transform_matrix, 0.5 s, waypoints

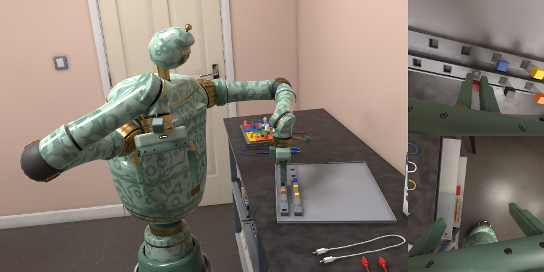R 367 -422 300, 23 -20 -95, -62 -78 1, 110. L 414 174 55, -1 -1 -100, 37 -93 1, 12. Base. Camera 887 -1104 702, -49 80 -33, 86 49 -9
right matrix: 0.749 -0.620 0.235 0.367 -0.588 -0.785 -0.195 -0.422 0.305 0.008 -0.952 0.300; gripper: 0.110
left matrix: 0.930 0.367 -0.009 0.414 0.366 -0.930 -0.011 0.174 -0.013 0.007 -1.000 0.055; gripper: 0.012
base: 0.000 0.000 0.000

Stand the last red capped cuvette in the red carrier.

right matrix: 0.756 -0.610 0.237 0.368 -0.579 -0.792 -0.193 -0.423 0.306 0.009 -0.952 0.301
left matrix: 0.931 0.366 -0.003 0.414 0.366 -0.931 -0.004 0.174 -0.004 0.003 -1.000 0.075; gripper: 0.000
